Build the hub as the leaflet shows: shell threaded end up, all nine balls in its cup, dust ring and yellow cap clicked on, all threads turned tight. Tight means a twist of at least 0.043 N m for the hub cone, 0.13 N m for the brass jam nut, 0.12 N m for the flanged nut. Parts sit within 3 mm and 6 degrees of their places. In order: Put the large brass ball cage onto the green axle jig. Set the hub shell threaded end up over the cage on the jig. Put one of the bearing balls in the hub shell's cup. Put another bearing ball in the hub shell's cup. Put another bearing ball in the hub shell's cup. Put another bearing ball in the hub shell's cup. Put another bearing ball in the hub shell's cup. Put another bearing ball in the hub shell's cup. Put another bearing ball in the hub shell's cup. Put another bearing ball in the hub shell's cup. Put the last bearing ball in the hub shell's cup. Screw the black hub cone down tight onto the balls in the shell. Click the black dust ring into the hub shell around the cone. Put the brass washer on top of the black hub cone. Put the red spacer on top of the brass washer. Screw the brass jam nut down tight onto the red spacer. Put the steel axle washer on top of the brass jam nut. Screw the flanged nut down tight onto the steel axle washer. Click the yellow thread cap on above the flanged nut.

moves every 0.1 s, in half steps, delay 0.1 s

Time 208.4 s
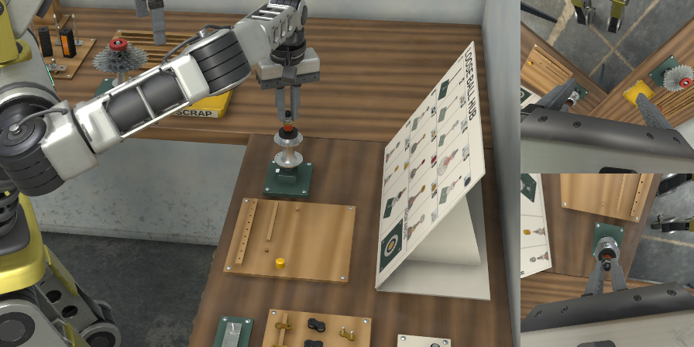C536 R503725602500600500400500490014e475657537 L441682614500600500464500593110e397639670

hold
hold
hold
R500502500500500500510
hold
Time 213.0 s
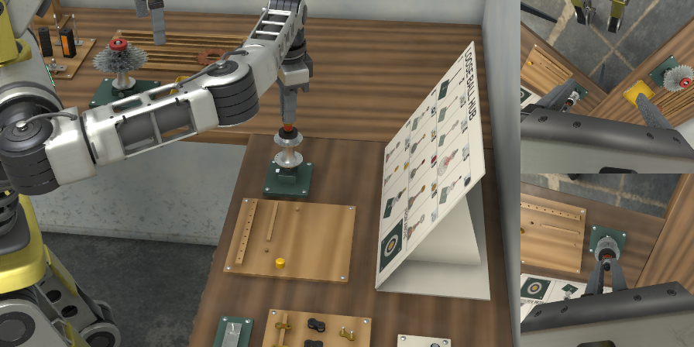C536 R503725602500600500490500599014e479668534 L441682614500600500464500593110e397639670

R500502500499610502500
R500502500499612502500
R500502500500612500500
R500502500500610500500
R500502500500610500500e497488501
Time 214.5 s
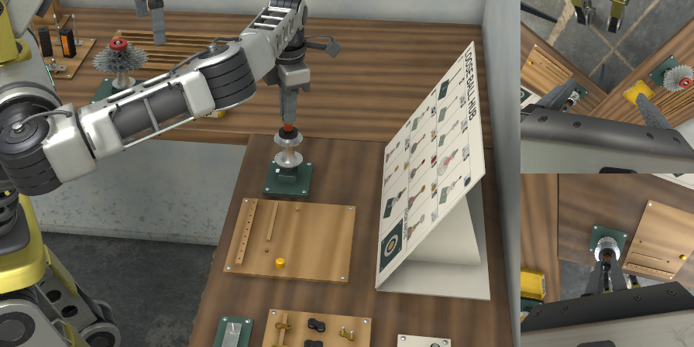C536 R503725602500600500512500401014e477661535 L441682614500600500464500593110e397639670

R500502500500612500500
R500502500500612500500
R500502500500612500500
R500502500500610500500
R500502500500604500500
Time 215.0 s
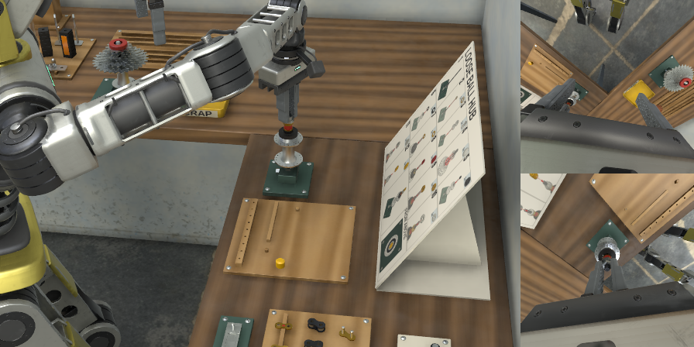C536 R503725602500600500420500440014e476659536 L441682614500600500464500593110e397639670

R500502500500594500500e493486508
R500502500500566500500
R500502500500530500500
R500502500500508500500
hold
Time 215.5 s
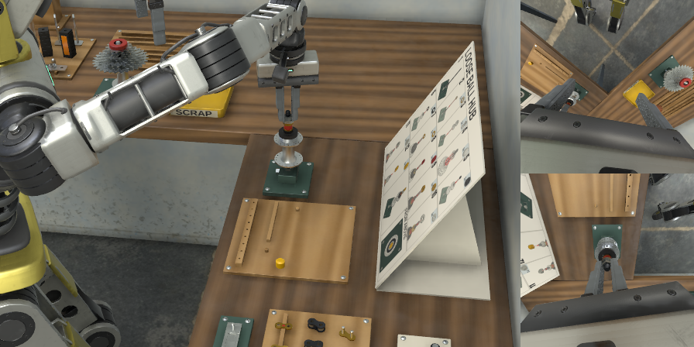C536 R503725602500600500400500495014e475656537 L441682614500600500464500593110e397639670

hold
R500502500500498500510
hold
hold
R500498500500500500500
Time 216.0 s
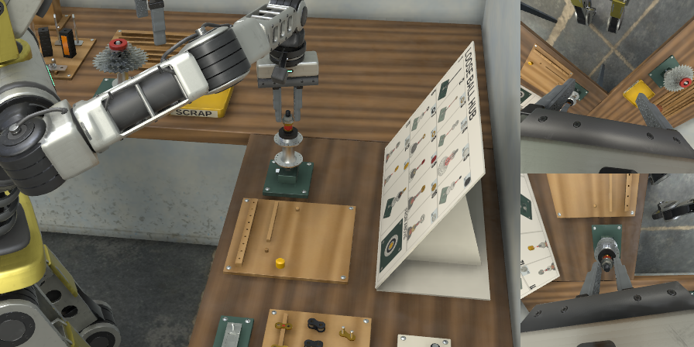C536 R503726602500600500400500495024e475657537 L441682614500600500464500593110e397639670

R500498500500486500500
R502500501500460500500
R501500498500432500500
R500500500500410500500
R500500500500398500500
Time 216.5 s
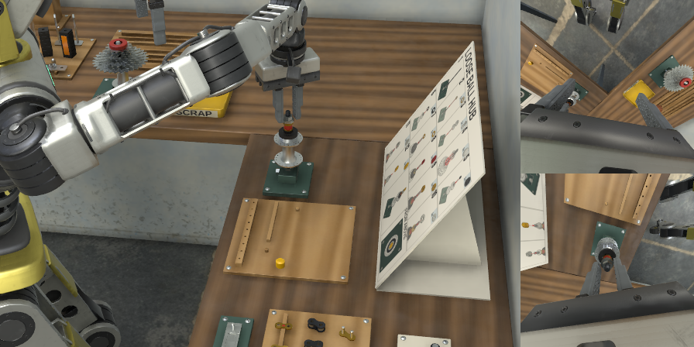C536 R503725602500600500413500451024e476658536 L441682614500600500464500593110e397639670

R500500500500394500500
R500500500500392500500
R500500500500392500500
R500500500500392500500
R500500500500392500500
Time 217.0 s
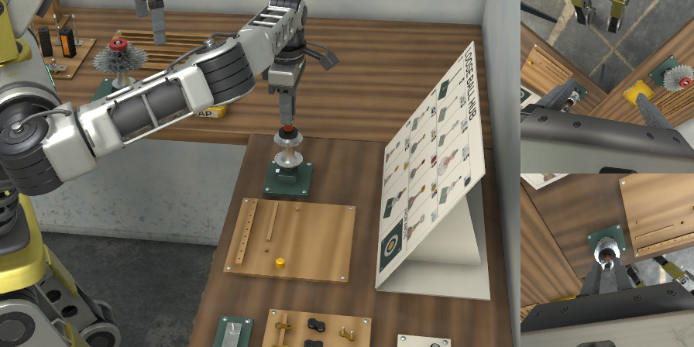C536 R503725602500600500495500400024e477662535 L441682614500600500464500593110e397639670

R500500500500402500500
R500500500500420500500
R500502500500446500500
R500500500500476500500
R500500500
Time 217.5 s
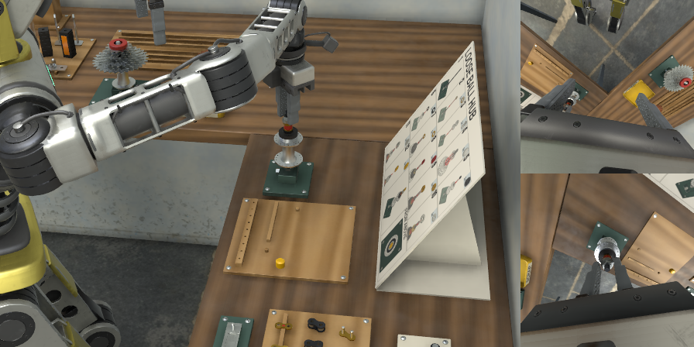C536 R503725602500600500554500416024e478664535 L441682614500600500464500593110e397639670

hold
R500500500500500500484
hold
hold
hold
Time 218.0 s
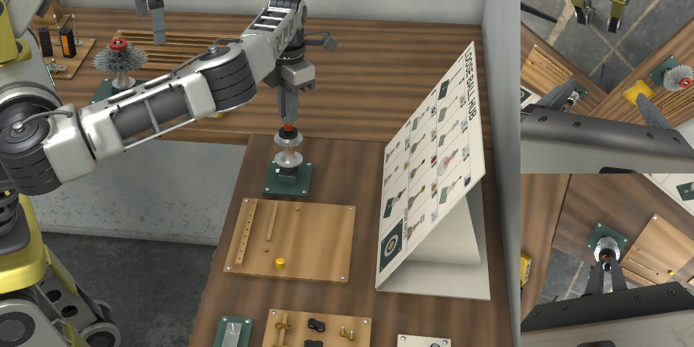C536 R503725602500600500555500416014e478663535 L441682614500600500464500593110e397639670

R500502500500524500500
R500502500500564500500e496490503
R500502500500570500500
R500502500500538500500
hold
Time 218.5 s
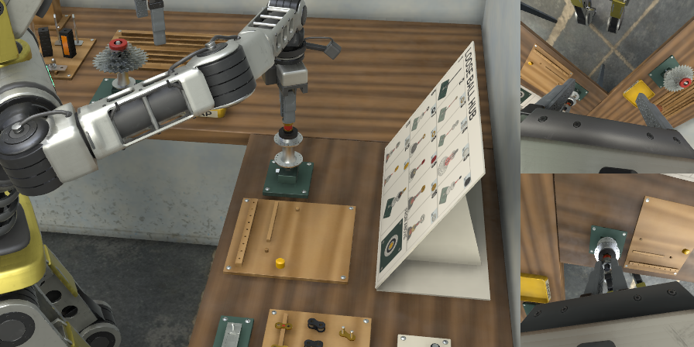C536 R503725602500600500521500402015e477662535 L441682614500600500464500593110e397639670

hold
R502502501500530500500
R500502500500554500500
R500502500500540500500
R500502500500516500500
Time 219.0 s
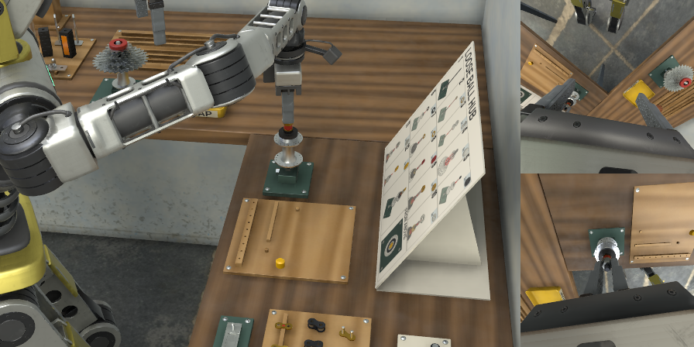C536 R503725602500600500497500400016e477661535 L441682614500600500464500593110e397639670

hold
hold
R500502500500502500510
R500502500500502500508
hold
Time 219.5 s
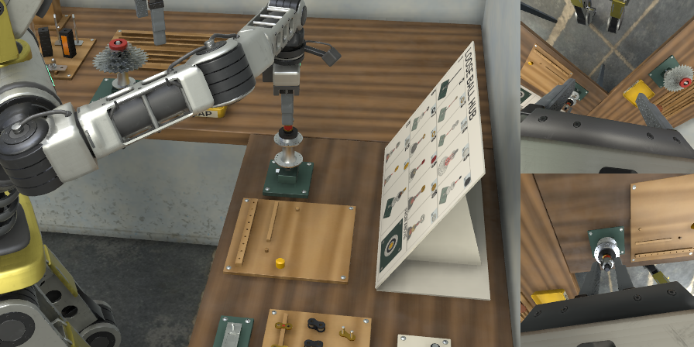C536 R503726602500600500494500400025e477661535 L441682614500600500464500593110e397639670

hold
R502496501
R500482500
R498466495500498500500
R498458471
R496464445500498500503
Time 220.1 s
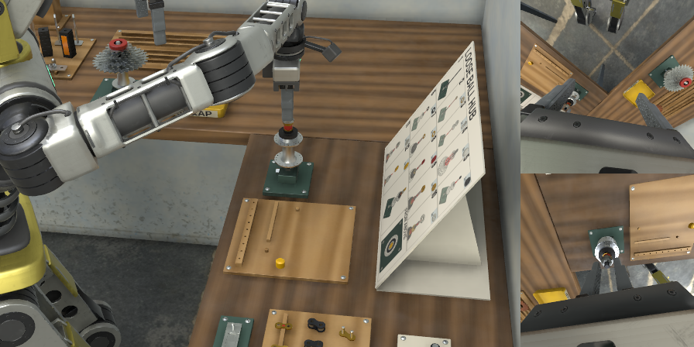C536 R503721601501600500495500400024e477658532 L441682614500600500464500593110e397639670

R495500426
R494538416499498502500
R492556411499496502500
R491558408
R493558409500496500500e503510417
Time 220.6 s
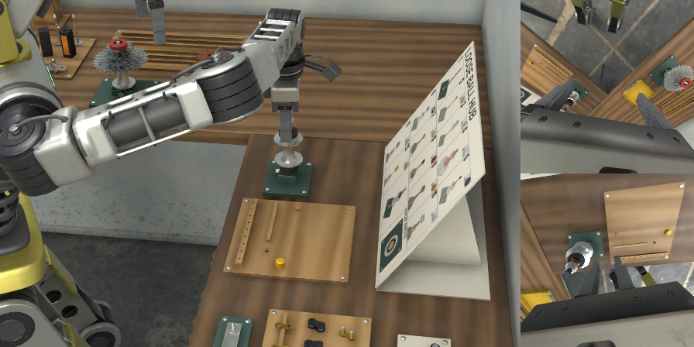C536 R501726579500600500497500400027e481658509 L441682614500600500464500593110e397639670

R492558411
R492556411500498500500
R492556411500498500500
R492556411499496502500
R493556414
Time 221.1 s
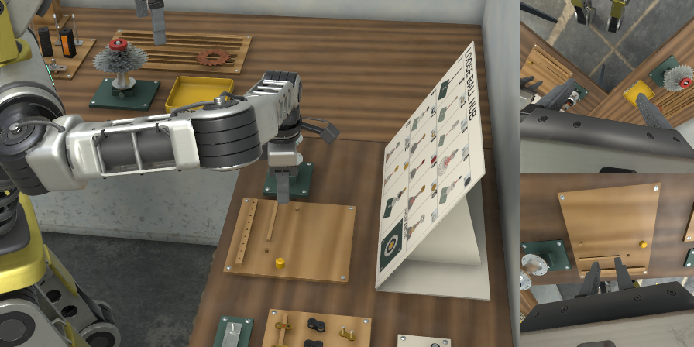C536 R499740557500600501499501400027e480662492 L441682614500600500464500593110e397639670

R494552424
R495544435
R496534457
R499524477e491522475
R500512488
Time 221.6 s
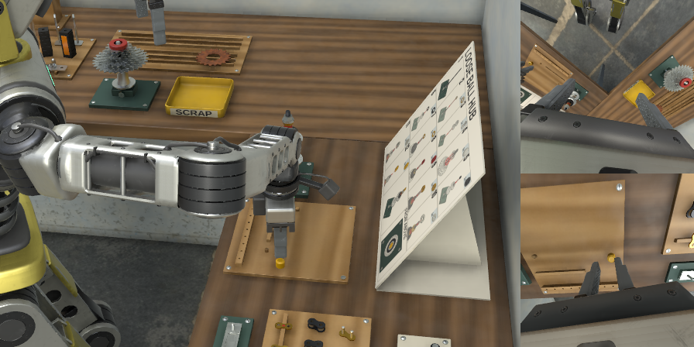C536 R498754538500600500501500400027e475670476 L441682614500600500464500593110e397639670

R500504496
hold
hold
R500512500
R500522500
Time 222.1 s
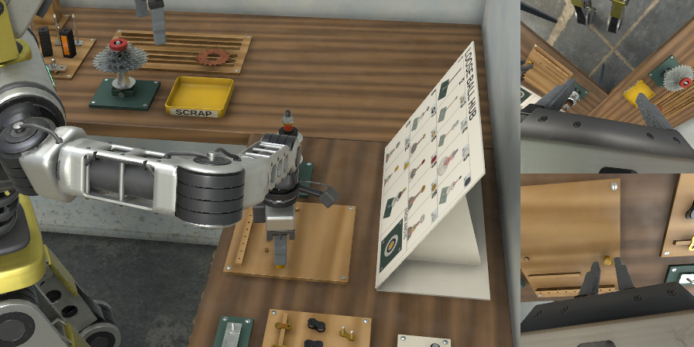C536 R498756537500600500501500400027e475671476 L441682614500600500464500593110e397639670

R500524500
R500520500
R500512500
hold
hold
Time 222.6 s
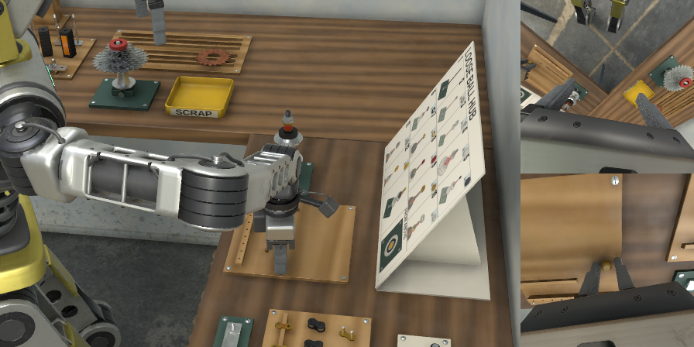C536 R498760537500600500501500400027e476673476 L441682614500600500464500593110e397639670

R500500500501500498480
hold
R500500500
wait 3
R501484503
R501464507
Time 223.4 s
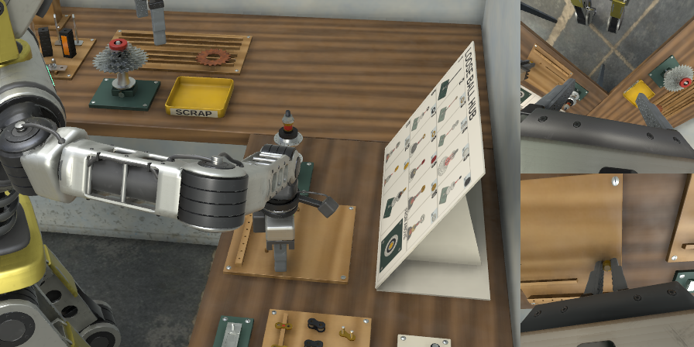C536 R498760537500600500501500400015e475672476 L441682614500600500464500593110e397639670

R503442524
R502432542
R505434565499502502500
R507444582499504502500
R509450592e522472581
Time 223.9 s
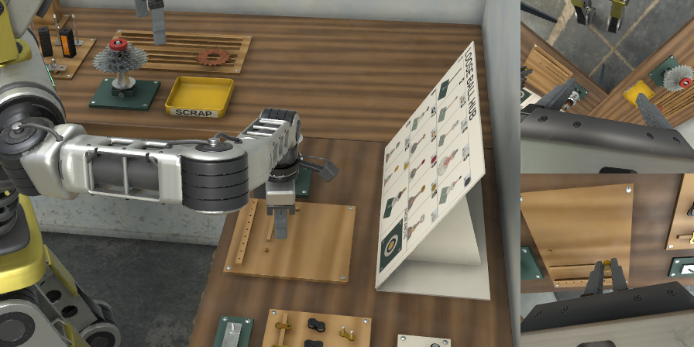C536 R498745546500600500500500400015e477667481 L441682614500600500464500593110e397639670

R509450592500502500500
R507450591501504498500
R507452591
R509452592500502500500
R509452592500502500500
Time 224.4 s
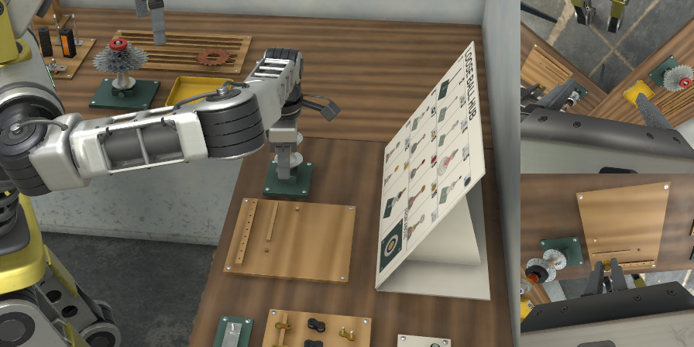C536 R501732571500600500497500400015e481661503 L441682614500600500464500593110e397639670

R507452591500504500500
R506454588
R507462579
R506474567
R504492546
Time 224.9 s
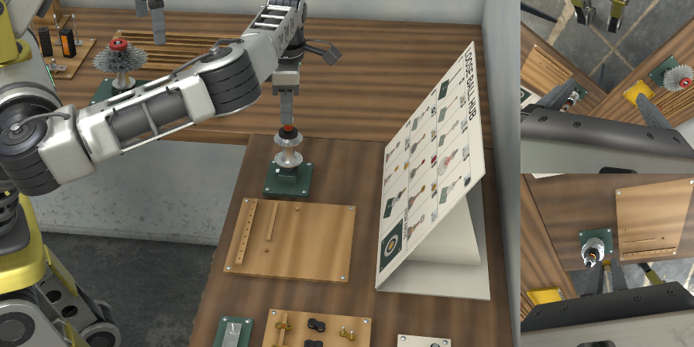C536 R502719595499600499495499400015e479659527 L441682614500600500464500593110e397639670

R504508525
R503510511
hold
hold
hold
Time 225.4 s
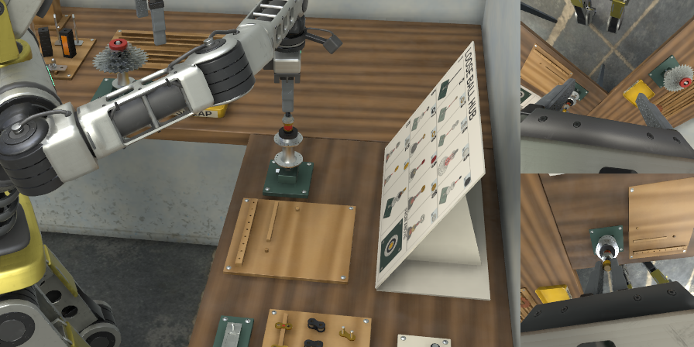C536 R503719602500600500495500400015e477660535 L441682614500600500464500593110e397639670

R501506498
R501512498
R501514498
R500514500
R500518500
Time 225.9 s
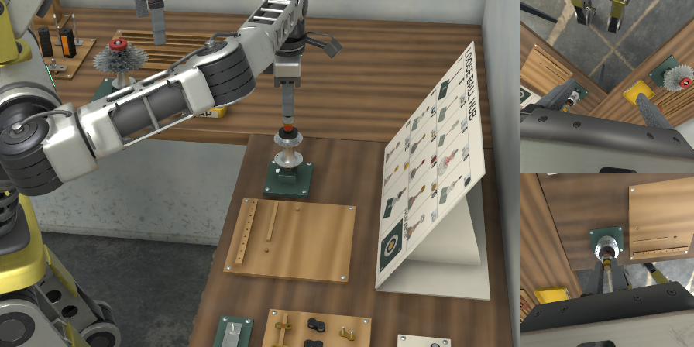C536 R503722602500600500495500400015e477662535 L441682614500600500464500593110e397639670

R500520500
R500524500
R500528500
R500530500
R500530500499500502500
hold
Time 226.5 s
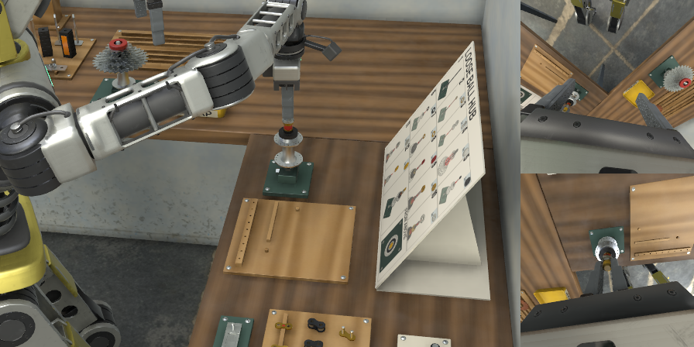C536 R503723602501600501494501400015e477662535 L440682614500600500464500593110e397639670

hold
R500520500
R500510500
R500502500
R500496500
R500494500
hold
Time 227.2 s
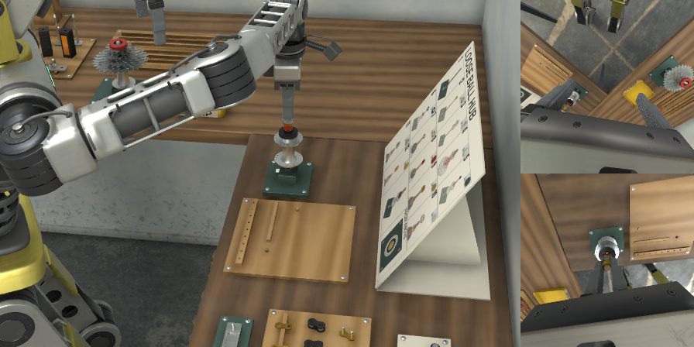C536 R503723602500600500495500400015e477662535 L441682614500600500464500593110e397639670

hold
R500494500500500500510
R500494500500500500509
hold
hold
R500494500
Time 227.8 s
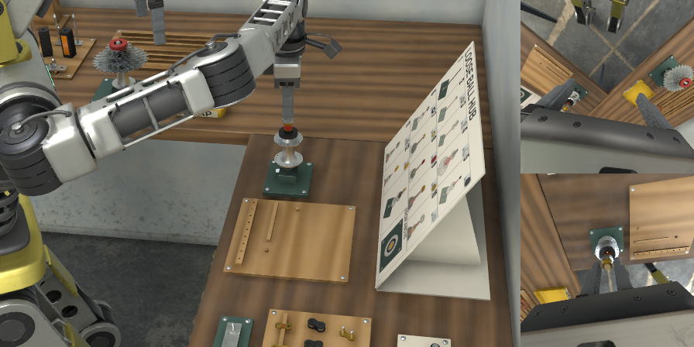C536 R503722602500600500495500400024e477662535 L441682614500600500464500593110e397639670

R500476500
R495452497
R483430493
R472424489
R462434486
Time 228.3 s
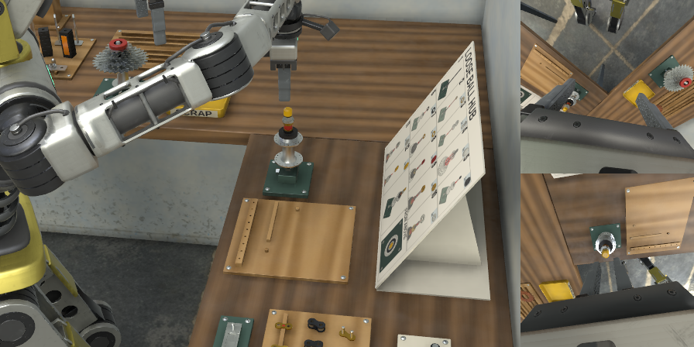C536 R500708601500600500495500400024e476654532 L441682614500600500464500593110e397639670

R464450487
R474466490e493470484
R485480494
hold
hold
